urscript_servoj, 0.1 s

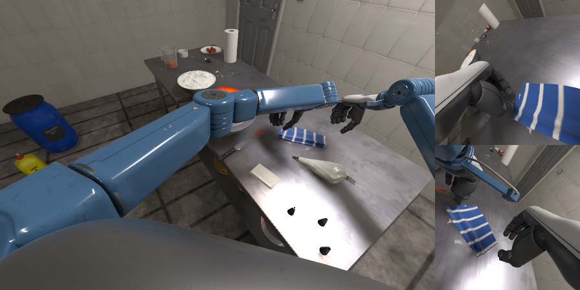R joints 46 44 -29 88 56 -75 1, 851 -395 118, 0 0 -100, 94 33 0, 44, tips 22 34 177, 30 99 178, 6 100 178, -17 100 172, -39 102 155. L joints 78 -12 -88 47 41 -93 92, 868 -158 56, -5 10 -99, -83 -56 -1, 17, tips 21 -47 176, 30 -86 178, 6 -86 178, -18 -86 173, -39 -90 155. Torso joints 381. Camera 137 14 653, 65 16 -75, 23 -97 0
servoj([0.8094, 0.7748, -0.5096, 1.5408, 0.9745, -1.3120, 0.0187]) # right
rq_move(173) # right
set_thumb([0.022, 0.034, 0.177]) # right
set_index([0.030, 0.099, 0.178]) # right
set_middle([0.006, 0.100, 0.178]) # right
set_ring([-0.017, 0.100, 0.172]) # right
set_little([-0.039, 0.102, 0.155]) # right
servoj([1.3681, -0.2076, -1.5434, 0.8277, 0.7242, -1.6301, 1.6138]) # left
rq_move(223) # left
set_thumb([0.021, -0.047, 0.176]) # left
set_index([0.030, -0.086, 0.178]) # left
set_middle([0.006, -0.086, 0.178]) # left
set_ring([-0.018, -0.086, 0.173]) # left
set_little([-0.039, -0.090, 0.155]) # left
set_torso([0.381])

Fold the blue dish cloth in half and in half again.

set_little([-0.039, 0.103, 0.155]) # right
servoj([1.3612, -0.2655, -1.5453, 0.7283, 0.7150, -1.6552, 1.6448]) # left
rq_move(222) # left
set_thumb([0.021, -0.047, 0.177]) # left
